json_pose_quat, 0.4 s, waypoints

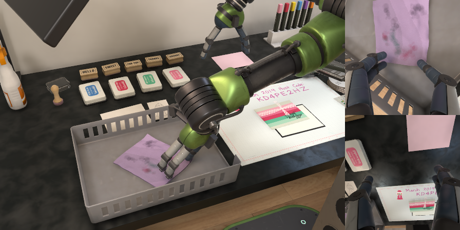R 482 86 99, 2 2 -100, -2 -100 -2, 126, tips 0 -75 146, 12 74 147, -12 74 147. L 147 368 31, 18 33 -93, 47 -85 -21, 65, tips 0 41 146, 12 -41 147, -12 -41 146. Camera -361 566 623, 73 -26 -63, -34 -94 0
{"right": {"position": [0.482, 0.086, 0.099], "rotation": [0.008, -1.000, 0.009, -0.008], "gripper": 0.126, "thumb": [0.000, -0.075, 0.146], "index": [0.012, 0.074, 0.147], "middle": [-0.012, 0.074, 0.147]}, "left": {"position": [0.147, 0.368, 0.031], "rotation": [0.140, -0.955, -0.230, -0.126], "gripper": 0.065, "thumb": [0.000, 0.041, 0.146], "index": [0.012, -0.041, 0.147], "middle": [-0.012, -0.041, 0.146]}}

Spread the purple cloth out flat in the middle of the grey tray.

{"left": {"position": [0.148, 0.364, 0.029], "rotation": [0.141, -0.955, -0.230, -0.125], "gripper": 0.069, "thumb": [0.000, 0.045, 0.146], "index": [0.012, -0.041, 0.146], "middle": [-0.012, -0.042, 0.146]}}
